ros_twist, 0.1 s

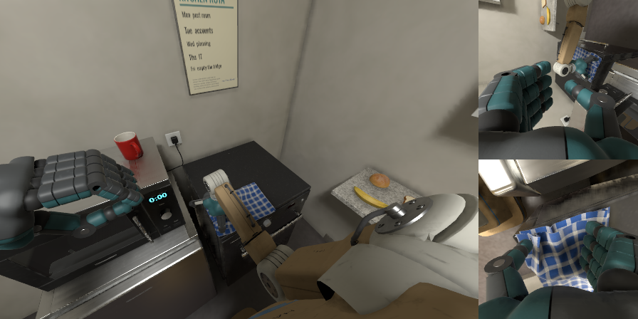R 510 -195 39, 12 -4 -99, 94 -32 13, 105, tips 0 -68 181, 43 63 183, 14 63 183, -14 63 183, -43 63 183. L 391 50 469, 8 -85 -51, -10 51 -86, 26, tips 0 27 180, 43 -24 183, 14 -24 183, -14 -24 183, -43 -24 183. Head -31 39. Camera 92 -43 734, 66 -41 -63, -52 -85 0

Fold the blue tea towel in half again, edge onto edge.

right_twist: {linear: {x: 0.008, y: -0.004, z: -0.022}, angular: {x: 0.10, y: 0.18, z: -0.01}}
right_gripper: {position: 0.104}
right_thumb: {thumb_x: 0.000, thumb_y: 0.000, thumb_z: 0.000}
right_index: {index_x: 0.000, index_y: -0.010, index_z: 0.008}
right_middle: {middle_x: 0.000, middle_y: -0.010, middle_z: 0.008}
right_ring: {ring_x: 0.000, ring_y: -0.010, ring_z: 0.008}
right_little: {little_x: 0.000, little_y: -0.010, little_z: 0.008}
left_twist: {linear: {x: 0.000, y: 0.000, z: 0.000}, angular: {x: 0.00, y: 0.00, z: 0.00}}
left_gripper: {position: 0.026}
left_thumb: {thumb_x: 0.000, thumb_y: 0.000, thumb_z: 0.000}
left_index: {index_x: 0.000, index_y: 0.000, index_z: 0.000}
left_middle: {middle_x: 0.000, middle_y: 0.000, middle_z: 0.000}
left_ring: {ring_x: 0.000, ring_y: 0.000, ring_z: 0.000}
left_little: {little_x: 0.000, little_y: 0.000, little_z: 0.000}
head: {pan: 0.00, tilt: 0.00}
